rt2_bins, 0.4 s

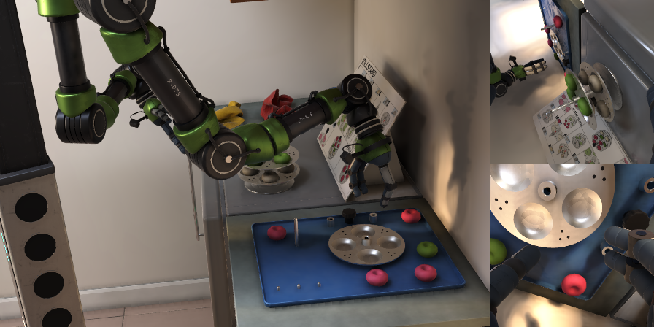R 598 -269 968, 0 1 -100, -14 99 1, 54, tips 0 -36 146, 12 35 147, -12 35 147. L 345 299 986, 18 -92 -35, 30 39 -87, 126, tips 0 75 145, 12 -74 147, -12 -74 147. Base. Camera -230 -1378 1704, 38 82 -42, 89 -45 -7

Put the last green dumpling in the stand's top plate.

0 153 71 118 128 129 104 143 128 128 128 128 128 128 128 128 128 128 128 128 128 128 128 0 128 128 128 128 128 128 128 128 128 128 128 128
